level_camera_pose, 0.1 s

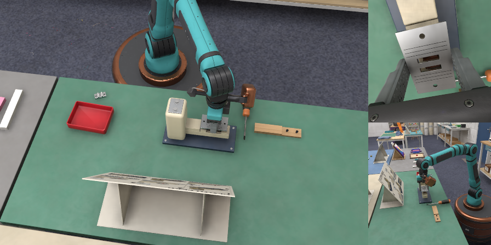R 83 1194 791, -1 100 0, 15 0 99, 56. Camera 1295, -2 83 55, 100 2 0
R521798448499600500515500599056

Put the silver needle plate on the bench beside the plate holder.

R521797448499600500515500599051
